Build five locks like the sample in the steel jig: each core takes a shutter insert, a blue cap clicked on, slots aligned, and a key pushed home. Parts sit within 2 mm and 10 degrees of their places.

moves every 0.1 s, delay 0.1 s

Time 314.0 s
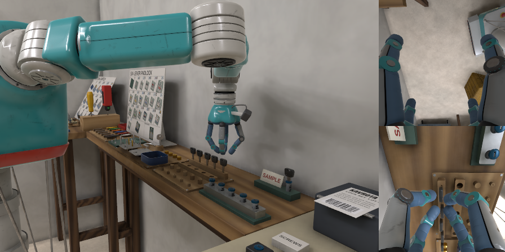C510 R524554456500600500403500523017t500482621i512500620m500512620r487500620e514487387 L322516567500600499597500474126t500573623i573500623m500427623r427500623e266460521

R499516501t500504499i494500498m500495498r506500498
R500515500t500500502i505500502m500505502r496500502
R500509500t500500501i506500502m500506502r495500502
R500504500m500509503r492500503
Rm500504501r496500501
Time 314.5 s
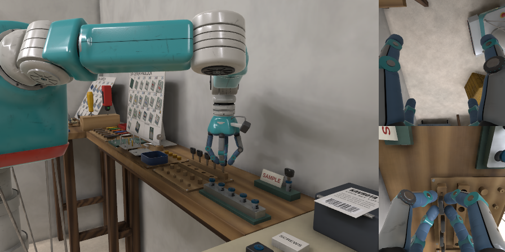C510 R524561457500600500403500523023t500481623i517500622m500517623r483500623e514490388 L322516567500600499597500474126t500573623i573500623m500427623r427500623e266460521

hold
Rt500504500i496500500m500496500r504500500
Rm500495500r505500500
Rt500505500i495500500m500495500r505500500
Rt500505500i495500500m500495500r506500500
Rt500504500i495500500m500495500r506500500
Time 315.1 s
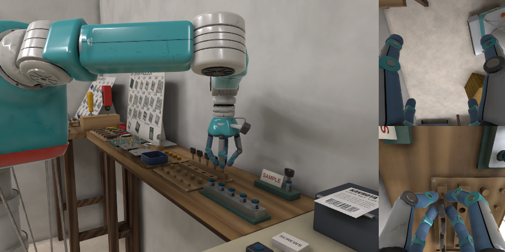C510 R524561457500600500403500523017t500485623i515500623m500515623r484500623e514490388 L322516567500600499597500474126t500573623i573500623m500427623r427500623e266460521

Rt500505500i495500500m500495500r506500500
Rt500505500i495500500m500494500r506500500
Rt500503498i495500497m500495497r505500497
Rt500506496i489500493m500489493r511500493
Rt500510493i483500489m500483489r517500489
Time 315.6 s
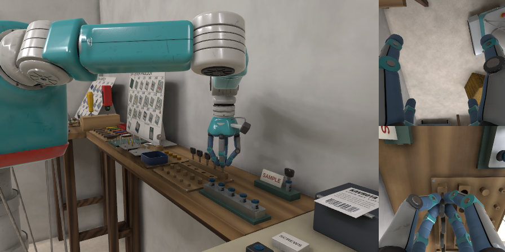C510 R524561457500600500403500523009t500489623i512500623m500512623r489500624e514490388 L322516567500600499597500474126t500573623i573500623m500427623r427500623e266460521

hold
Ri485500492m500485492r515500491
hold
hold
R499495499
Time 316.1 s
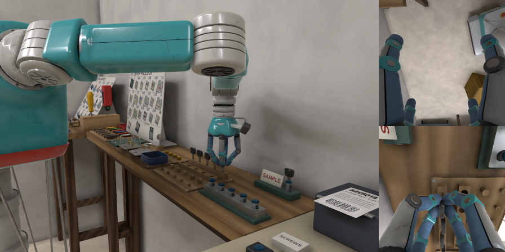C510 R524561457500600500403500523008t500490622i511500622m500511623r490500623e514490388 L322516567500600499597500474126t500573623i573500623m500427623r427500623e266460521

R499491499
R499482497
R497476492
R490478475
R484484459500499500500
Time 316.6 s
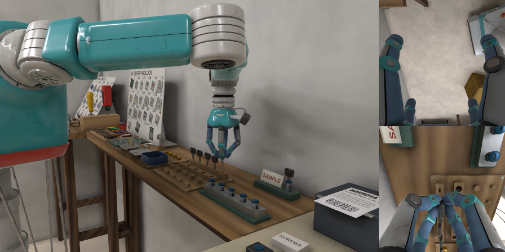C510 R522553452500600500403500523008t500490622i511500622m500511623r490500623e513485382 L322516567500600499597500474126t500573623i573500623m500427623r427500623e266460521

R481489452
R482491455500499500500
R488495469
R493498483500499501500
R497499493
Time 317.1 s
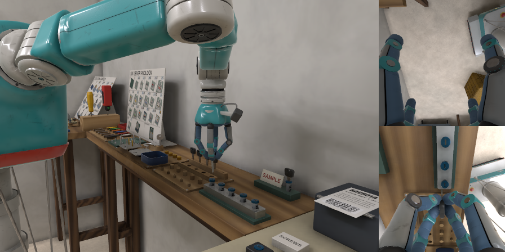C510 R515550433501600500402501521007t500490622i511500622m500511623r490500623e505477365 L322516567500600499597500474126t500573623i573500623m500427623r427500623e266460521

hold
R500499500
hold
hold
R501500498502499502500
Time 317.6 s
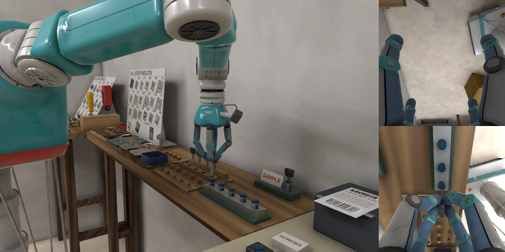C510 R515551433500600500402500521007t500490622i511500622m500511623r490500623e505477364 L322516567500600499597500474126t500573623i573500623m500427623r427500623e266460521

R502503497505499504500
R503504497506499505500
R502504499
R500504500
R499504500
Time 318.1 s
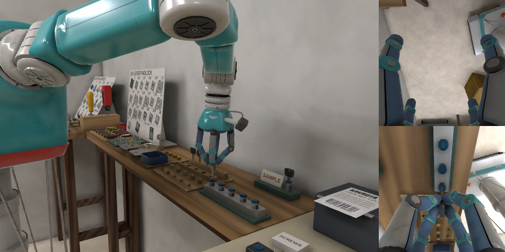C510 R515553432495600506402493519007t500490622i511500622m500511623r490500623e504476363 L322516567500600499597500474126t500573623i573500623m500427623r427500623e266460521

R500503500
R500503500
R500504500500501500500
R499504500500502500500
R499504500500502500500
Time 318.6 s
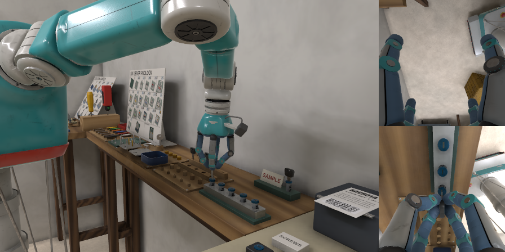C510 R515556432495600506402493521007t500490622i511500622m500511623r490500623e504478363 L322516567500600499597500474126t500573623i573500623m500427623r427500623e266460521

R499504500500502500500
R500504500500502500500
R500504500
R500504500
R499504500
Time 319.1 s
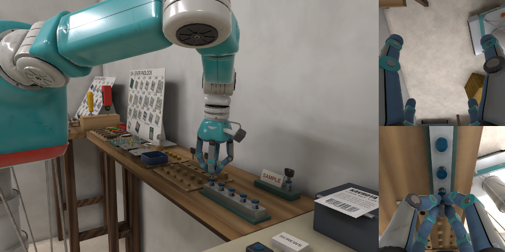C510 R515559432495600506403493523007t500490622i511500622m500511623r490500623e505479364 L322516567500600499597500474126t500573623i573500623m500427623r427500623e266460521

R499504500
hold
R500501499
hold
hold
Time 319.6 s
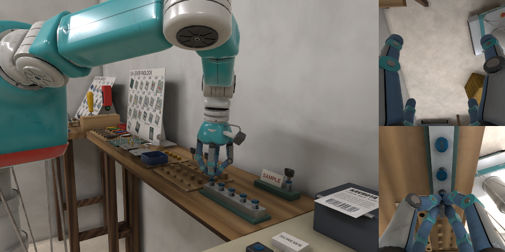C510 R515560433495600506403494523007t500490622i511500622m500511623r490500622e505479364 L322516567500600499597500474126t500573623i573500623m500427623r427500623e266460521

R499500500
R499499500
hold
R500499499t500507496i489499493m501489493r511499494
Rt500502499i496500498m500496498r504500498
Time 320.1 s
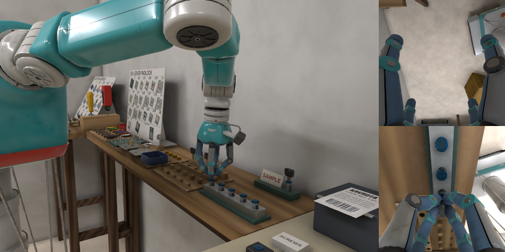C510 R515560433495600506403493523007t500490622i511500622m500511623r490500623e505479364 L322516567500600499597500474126t500573623i573500623m500427623r427500623e266460521

Rt500499500i501500500m500501500r499500500
Rt500498500i502500500m500502500r498500500
Rt500497500i503500500m500503500r497500500
Rt500497500i503500500m500503500r497500500
Rt500497500m500503500
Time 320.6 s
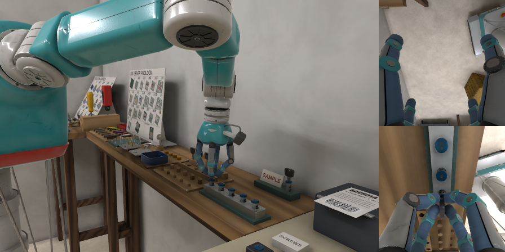C510 R515560432495600506403493523014t500486622i514500623m500514623r487500623e505479364 L322516567500600499597500474126t500573623i573500623m500427623r427500623e266460521

Rt500499500
Rt500499500i502500500r498500500
Rt500499500m500501500r498500500
Rt500498500r498500500
R500497500m500501500r498500500
hold
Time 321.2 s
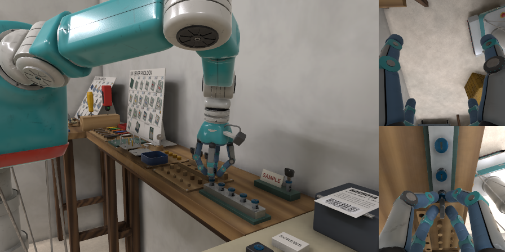C510 R515560432495600506403493523019t500484622i516500623m500516623r484500623e505479364 L322516567500600499597500474126t500573623i573500623m500427623r427500623e266460521

Rt500499500
Rt500500501
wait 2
R500495500t500497500i503500500m500503500r497500500
R500491501
R501485507r498500500
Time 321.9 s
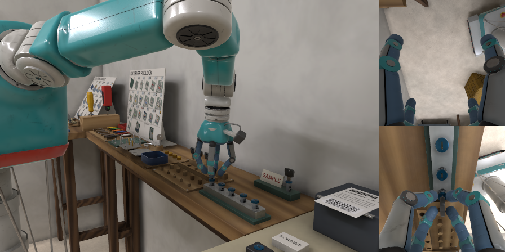C510 R515558433495600506403493523024t500481623i518500623m500519623r481500623e505479364 L322516567500600499597500474126t500573623i573500623m500427623r427500623e266460521

R502482517499500499500e506499512
R504486536498500498500
R505493552497499497500
R505497557497499497500
R505497555497500497500
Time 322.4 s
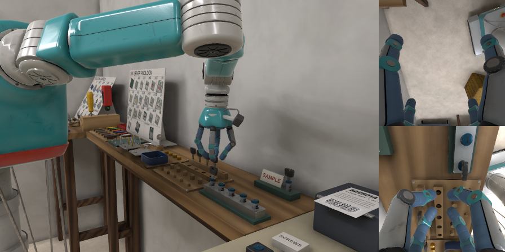C510 R518553453498600502403497523026t500480623i519500623m500520623r481500623e512485381 L322516567500600499597500474126t500573623i573500623m500427623r427500623e266460521

R503497540498500497500
R502497523
R501498509
R500498502500500500500
hold
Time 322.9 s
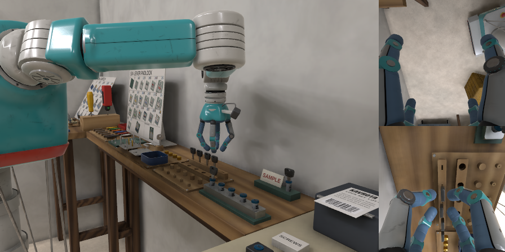C510 R519553465500600500403500523026t500480623i519500623m500520623r481500623e515488394 L322516567500600499597500474126t500573623i573500623m500427623r427500623e266460521

hold
R499504499
R499510499
R499516499
R499517499e500505501
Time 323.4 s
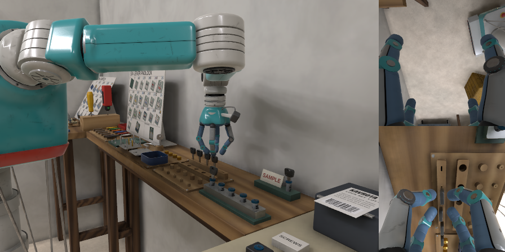C510 R519557465500600500403500522026t500480623i519500623m500520623r481500623e515490394 L322516567500600499597500474126t500573623i573500623m500427623r427500623e266460521

R499513498 Le500500500
R499506499
R499502499
hold
Rt500504500i497500500m500497500r504500500
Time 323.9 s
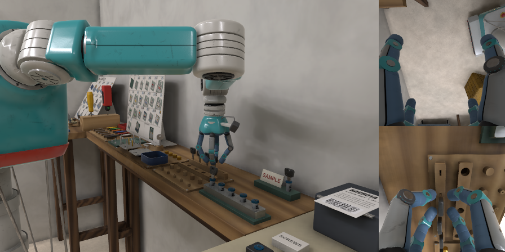C510 R518561464500600500403500523026t500480623i519500623m500520623r481500623e515492394 L322516567500600499597500474126t500573623i573500623m500427623r427500623e266460521

Rt500505500i496500500m500496500
Rt500505500m500496500r504500500
Rt500505500i496500500m500496500r505500500
Rt500505500i496500500m500496500r505500500
Rt500505500i496500500m500496500r505500500
